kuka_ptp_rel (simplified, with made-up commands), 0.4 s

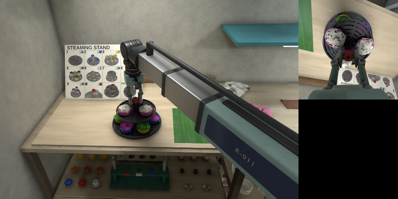R joints 35 94 140 140 0 -94 15, 656 -422 944, 0 0 -100, 77 64 0, 30. Torso joints 630. Base. Camera 272 268 1456, 35 -76 -55, -91 -40 -3

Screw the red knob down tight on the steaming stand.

PTP_REL {A1 -0.03, A2 -0.01, A3 -0.2, A4 -0.2, A5 -0.11, A6 0.08, A7 36.12}
GRIP(14.8)
